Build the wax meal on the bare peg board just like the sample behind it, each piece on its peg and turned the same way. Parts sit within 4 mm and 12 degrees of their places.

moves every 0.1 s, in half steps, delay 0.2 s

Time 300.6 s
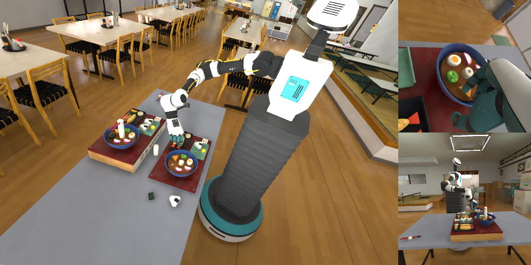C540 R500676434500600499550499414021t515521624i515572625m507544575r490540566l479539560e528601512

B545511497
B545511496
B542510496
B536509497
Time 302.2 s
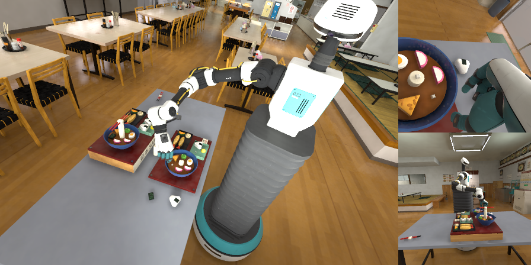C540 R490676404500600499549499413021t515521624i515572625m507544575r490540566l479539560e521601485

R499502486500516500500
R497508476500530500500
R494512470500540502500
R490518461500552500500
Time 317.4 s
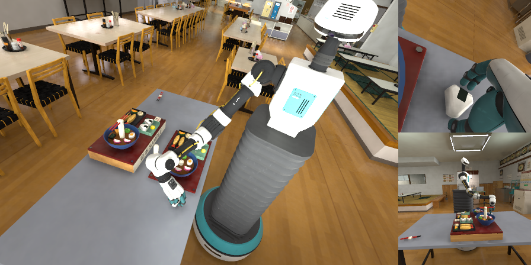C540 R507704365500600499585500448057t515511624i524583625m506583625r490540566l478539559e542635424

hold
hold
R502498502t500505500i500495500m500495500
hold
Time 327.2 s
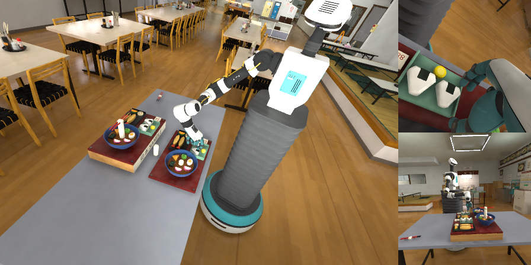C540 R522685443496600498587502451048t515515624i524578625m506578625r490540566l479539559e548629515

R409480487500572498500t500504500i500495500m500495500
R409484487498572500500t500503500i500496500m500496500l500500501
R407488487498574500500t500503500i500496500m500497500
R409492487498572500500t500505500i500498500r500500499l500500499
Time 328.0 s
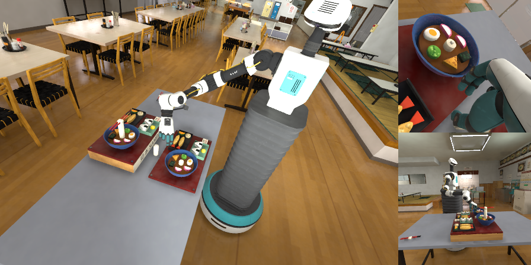C540 R484680439500600500507500400032t515524624i524571625m506571625r490540566l479539559e540621515

R450506491498540502500m500501501r500500501
R468510496500528502500i500499500
R480510497502518502500
R492506498
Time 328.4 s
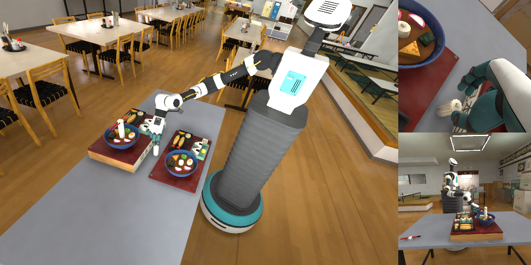C540 R473682437500600499478499402033t515523624i524571626m506571626r490540566l479539560e540623509

hold
R504496500500500500500
hold
hold
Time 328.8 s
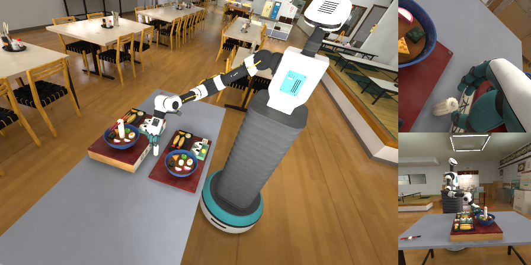C540 R472683437499600500474500403033t515523624i524570625m506571626r490540566l479539560e540624508

R502506500500498500500
R502516500
R504530500500496500500
R504538500500494500500
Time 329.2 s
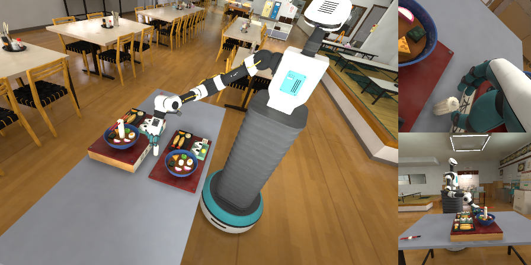C540 R472684437500600500475500403033t515523624i524570625m506571626r490540566l479539560e540624508

R504538500
R502530500
R502520500
R502512500
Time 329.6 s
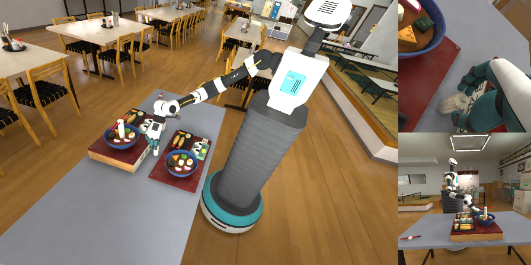C540 R472692437500600500478500403033t515523624i524570625m506571626r490540566l479539560e542626503

hold
hold
hold
Rt500504500i500495500m500494500
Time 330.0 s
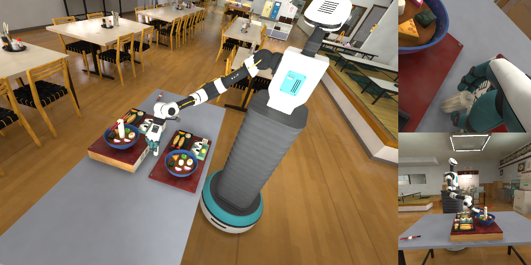C540 R472694437500600500477500403033t515523624i524570625m506571626r490540566l479539560e542626501

hold
Rt500504500i500495500m500494500
Rt500504500i500495500m500494500
Ri500495500m500494500
Rt500503500i500495500m500494499
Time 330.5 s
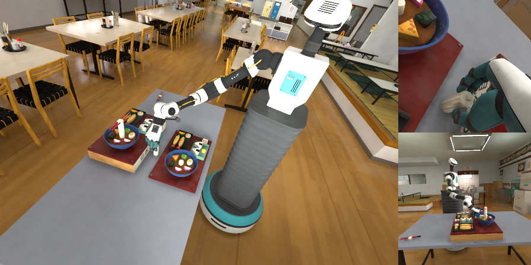C540 R472694437500600500477500403023t515527624i524565625m506565626r490540566l479539560e542626501

Rt500501500i500499500m500498499
Rt500508498i499498499m500497498r500500498l500500498
Rt501515496i499495498m500495497r500500497
Rt501518494i499493497m499492496l501500497
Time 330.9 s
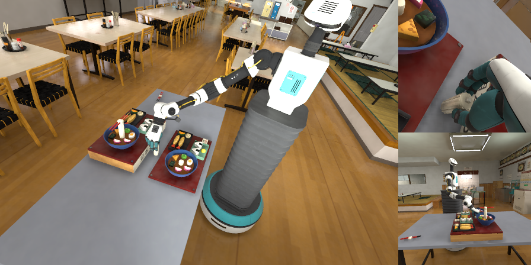C540 R472694437500600500477500403020t515527625i524562626m506562626r490540566l479539560e542626501

Rt501517495r500500497l501501497
Ri498492498m499491497r500500497
Rr500500497l501500498
Rr500500497l500500498
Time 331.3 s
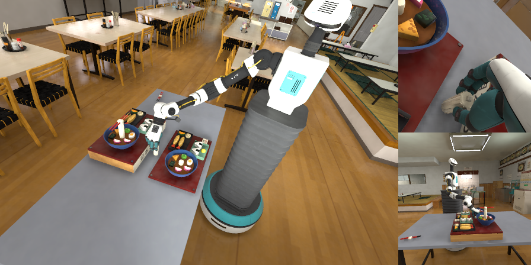C540 R472694437500600500477500403017t515530624i524562625m506562625r490540562l479540556e542626501

Ri499491497l500500498
Rr500500497l500500498
hold
Rr500501498l500501498
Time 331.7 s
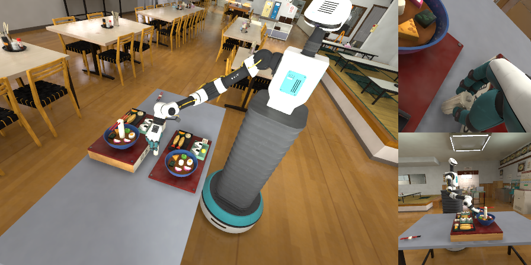C540 R472694437500600500477500403017t515529624i524562625m505561626r490540560l479540554e542626501

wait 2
R504480500r499501499l500501499
R506464498
R512444495
R525430485r500501499
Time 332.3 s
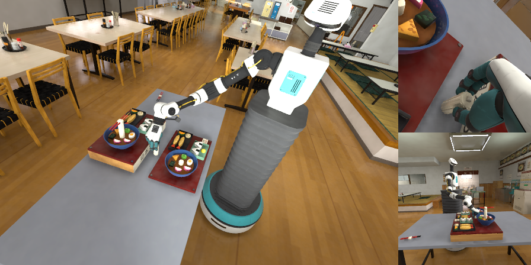C540 R472692437500600500478500403017t515529624i524561625m505561626r490541557l478541552e542626503

R546418472
R562412459
R577418448498502500500
R587428442
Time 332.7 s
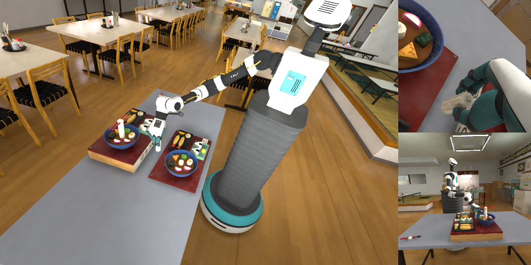C540 R478679433500600500477500403017t515529624i524561625m505561626r490542556l478542551e542624511

R595442437
R595454437
R589468439
R579482446500500500500
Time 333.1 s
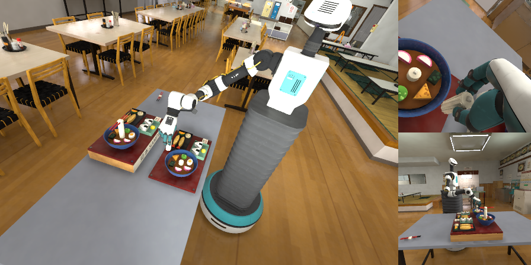C540 R495666422499600499477499403017t515529624i524561625m505561626r490542556l478542551e548630508

R558504459
R539520474
R519526489
R506520496
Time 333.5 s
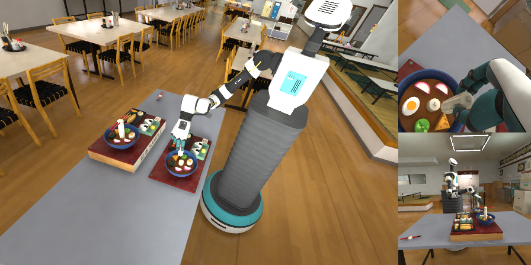C540 R508663413499600499476499403017t515529624i524561625m505561626r490542556l478542551e556637500

R502510500
hold
hold
hold
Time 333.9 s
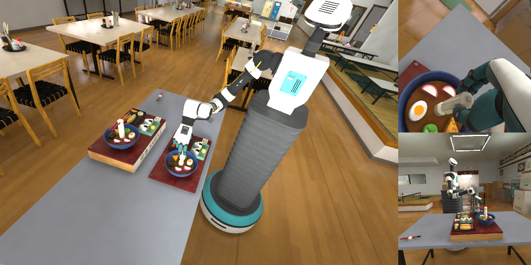C540 R510668411500600499476499403017t515529624i524561625m505561626r490542556l478542551e560640498

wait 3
R500500500
R500504498500502502500
R500508498
R502510498
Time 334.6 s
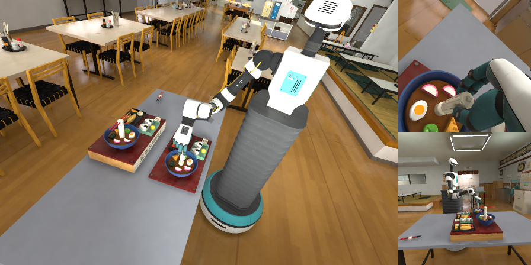C540 R510669411500600499476499403017t515529624i524561625m505561626r490542556l478542551e560640498

R502510498
R502508500
R502508500
R502510500
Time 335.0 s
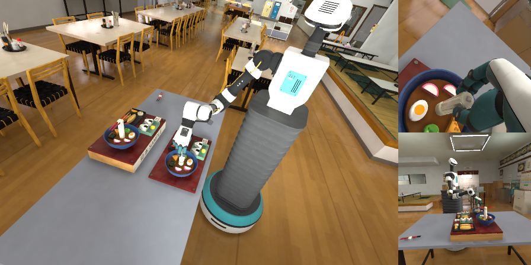C540 R510671411499600499476499403017t515529624i524561625m505561626r490542556l478542551e561641497

R502508500
R502504500
R502500500500500502500
hold
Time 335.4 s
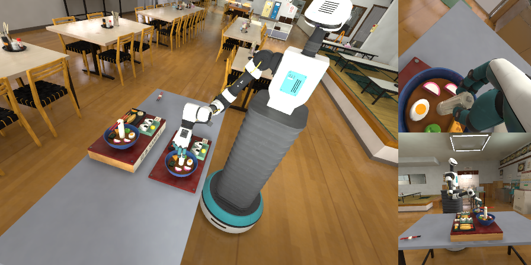C540 R510673411499600499476499403017t515529624i524561625m505561626r490542556l478542551e562641497

hold
R502498500t500511497i499494498m500494497
R502494500500502500500t500503499i500498499m500498499
R502490500t500499500i500501500m500501500
R502484498t500497500i500504500m500503500
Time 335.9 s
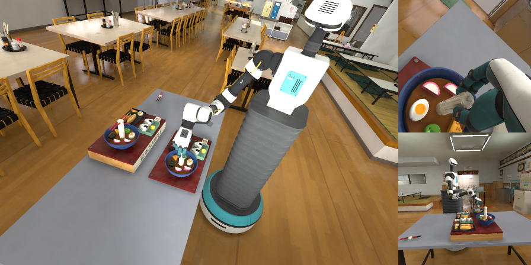C540 R510673411498600499476498403017t515529624i524561625m505561625r490542556l478542551e562641497

R502472498t500495500i500507500m500507500r500500501
R502462500t500495500i500507500m500508500r500498503l500498504
R502470500t500498500m501505500r500498506l500499503
R502486500i500502500r500499504l501498506
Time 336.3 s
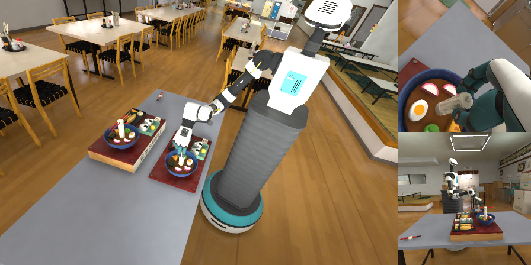C540 R510671411498600499475498403024t515526624i524565625m505565626r490542556l478542551e561641497

Rr500500503
Rr500500502l501499504
Rr500500502l500500502
R502490500r500500502l500500502
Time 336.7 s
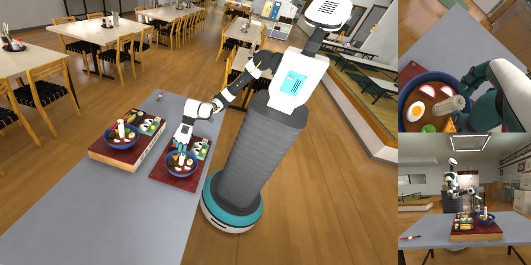C540 R510667411498600499475498403031t515524624i524570625m506570626r490541561l479539557e560640498

R498478502r500500502
R486464505500504500500r500500502
R465454512500512500500r500500502
R441450519500520500500
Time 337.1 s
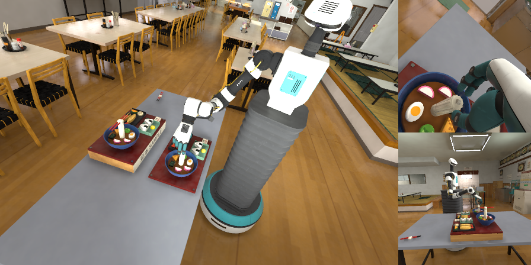C540 R509665411498600499475498403031t515524624i524570625m506570626r490540564l479539559e559639498

R419448526500526500500
R402452531500530500500t500499500m500501499
R396456533500532500500
R396462535500534498500m500501500
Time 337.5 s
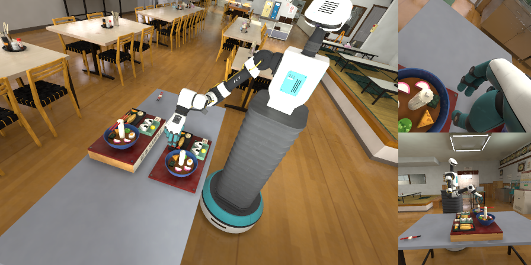C540 R493654416498600499458498409031t515524624i524570625m506570625r490540566l479539560e547631502

R396464535500534500500
R394466534500534500500
R394468534500534500500
R394470534500534500500
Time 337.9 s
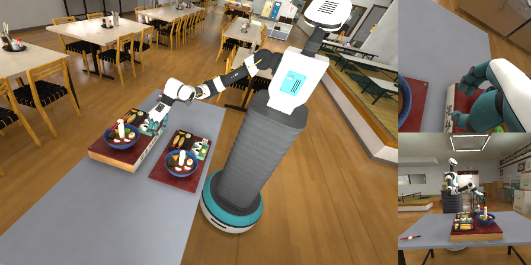C540 R472648423499600499439499421032t515523624i524570625m506571625r490540566l479539560e538622501

R398472533502534502500
R410476529502530502500
R425480524502524502500
R441486519500518502500
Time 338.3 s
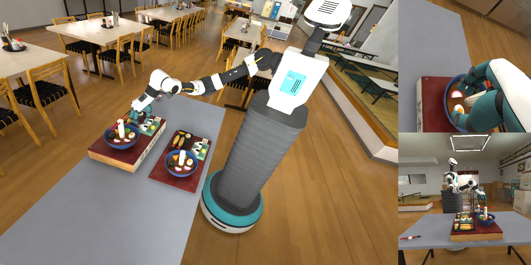C540 R451643430500600500422500437032t515523624i524570625m506571625r490540566l479539560e532615492

R457488514500514502500
R476492509500510500500
R492494504
hold
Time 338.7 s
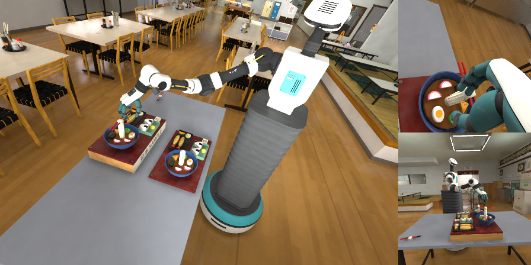C540 R441641433500600499416500446032t515523624i524570625m506571625r490540566l479539560e529610485

hold
hold
B498499497
B494496490
B487492479
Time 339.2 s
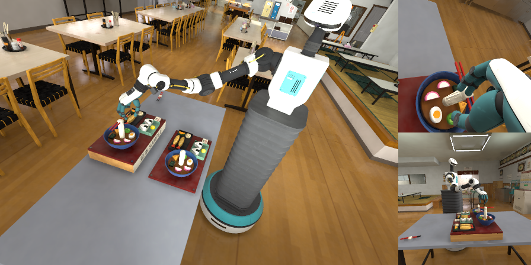C540 R440641433500600500416500446032t515523624i524570625m506571625r490540566l479539560e529610485

R504494508 B479488467
B472485456
B466482447
B462480441
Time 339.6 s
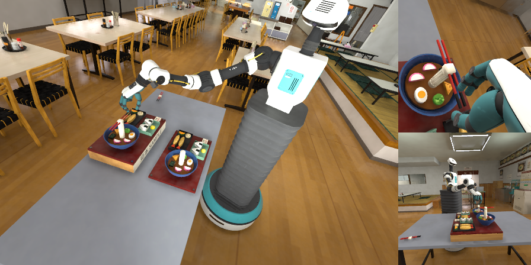C540 R437641460500600500411500454032t515523624i524570625m506571625r490540566l479539560e531610505

B459479435
B458478432
B458478433
B458478435
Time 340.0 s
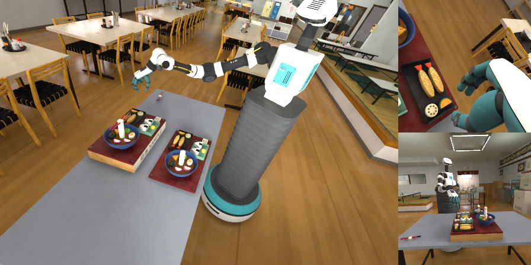C540 R439641508500600499405500468032t515523624i524570625m506571625r490540566l479539560e537610532

B461480439
B466482445
B471484454
R500496492502500500500 B477487464
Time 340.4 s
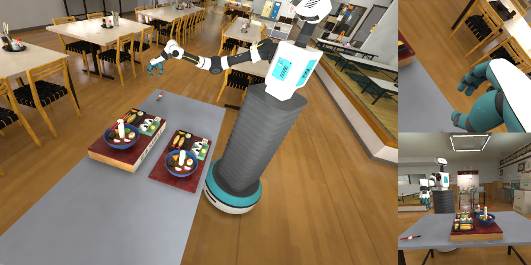C540 R450641563500600499401500486032t515523624i524570625m506571625r490540566l479539560e550610569

B484491475
B492496486
hold
hold
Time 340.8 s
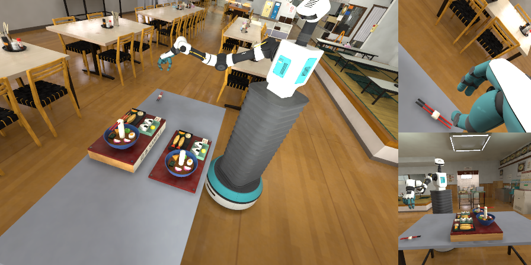C540 R460640591500600500400500496032t515523624i524570625m506571625r490540566l479539560e563610590

hold
hold
hold
hold
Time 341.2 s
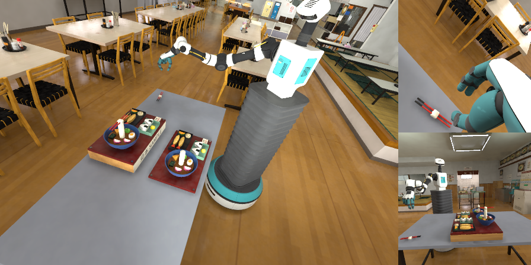C540 R460641590500600500400500496032t515523624i524570625m506571625r490540566l479539560e562610590

hold
R504496498
hold
hold
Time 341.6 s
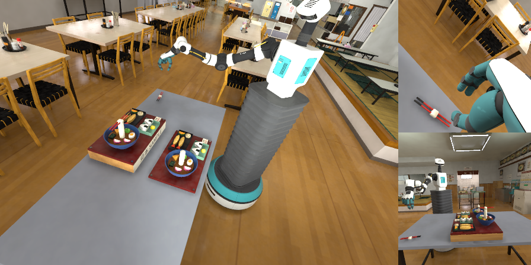C540 R460641590500600500400500496032t515523624i524570625m506571625r490540566l479539560e563610590

hold
R504502500e498504500
R504514500e498514500
R504528498e498530500
R504536498e498540500
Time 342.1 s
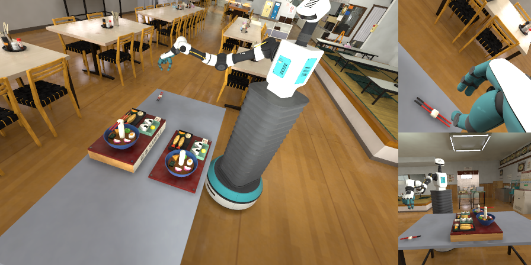C540 R460642590500600500400500496032t515523624i524570625m506571625r490540566l479539560e563611590

R502546498e498546502
R502550500e498548502
R504550500e498548502
R504540498e498546504
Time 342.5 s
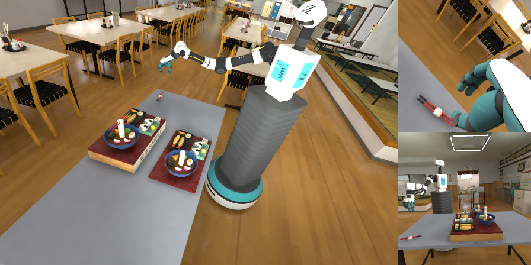C540 R460649590500600500400500496032t515523624i524570625m506571625r490540566l479539560e563618590

R504534498e496544504
R504536498500500500500e496544504
R504542500e496546504
R502544500e496548504
